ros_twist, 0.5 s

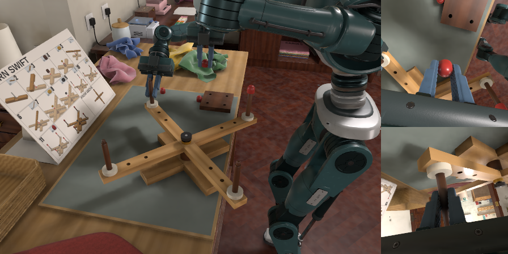R 584 100 136, -1 79 -62, -100 -2 0, 12. L 422 20 220, 0 0 -100, -100 0 0, 21. Base. Camera 272 927 645, 17 -79 -59, -98 -21 0

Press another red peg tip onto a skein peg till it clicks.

right_twist: {linear: {x: 0.000, y: 0.000, z: 0.000}, angular: {x: 0.00, y: 0.00, z: 0.00}}
right_gripper: {position: 0.000}
left_twist: {linear: {x: 0.210, y: 0.107, z: 0.086}, angular: {x: 0.00, y: 0.01, z: 0.02}}
left_gripper: {position: 0.000}
cmd_vel: {linear: {x: 0.000, y: 0.000}, angular: {z: 0.000}}
